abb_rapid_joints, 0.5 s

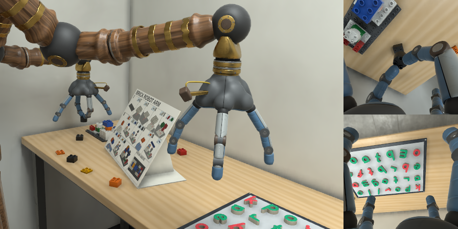R joints -73 50 77 95 -50 -103 -103, 630 27 269, 0 0 -100, 0 100 0, 195, tips 0 -110 179, 109 0 179, 0 109 179, -109 0 179. L joints -14 -43 78 101 43 -91 79, -9 720 113, 1 -2 -100, 74 -67 2, 18, tips 0 19 163, 132 0 168, 0 -19 163, -132 0 168. Torso joints 584. Base. Camera 635 -711 540, -15 96 -25, 98 17 5
T_ROB_R: MoveAbsJ [-72.7,50.4,77.0,95.0,-50.2,-102.9,-102.8], vmax, fine, tool0;
T_ROB_R: g_MoveTo 195.4;
T_ROB_R: Set_thumb [0.0,-109.6,178.9];
T_ROB_R: Set_index [109.4,0.0,179.0];
T_ROB_R: Set_middle [0.0,109.4,179.0];
T_ROB_R: Set_ring [-109.4,0.0,179.0];
T_ROB_L: MoveAbsJ [-14.1,-43.0,77.7,101.3,42.5,-90.6,78.9], vmax, fine, tool0;
T_ROB_L: g_MoveTo 17.6;
T_ROB_L: Set_thumb [0.0,18.6,162.9];
T_ROB_L: Set_index [132.0,0.2,167.7];
T_ROB_L: Set_middle [-0.1,-18.7,163.0];
T_ROB_L: Set_ring [-132.3,0.0,168.1];
Set_torso [584.0];
Set_base [0.0,0.0,0.0];

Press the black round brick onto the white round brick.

T_ROB_R: MoveAbsJ [-72.7,50.4,77.1,95.1,-50.1,-103.0,-103.0], vmax, fine, tool0;
T_ROB_L: MoveAbsJ [-34.9,-45.0,90.2,81.6,45.1,-83.9,76.3], vmax, fine, tool0;
T_ROB_L: g_MoveTo 2.7;
T_ROB_L: Set_thumb [0.0,16.6,161.1];
T_ROB_L: Set_index [132.1,0.2,167.7];
T_ROB_L: Set_middle [-0.1,-15.7,161.1];
T_ROB_L: Set_ring [-132.2,0.0,168.1];
Set_base [0.0,-0.1,0.0];
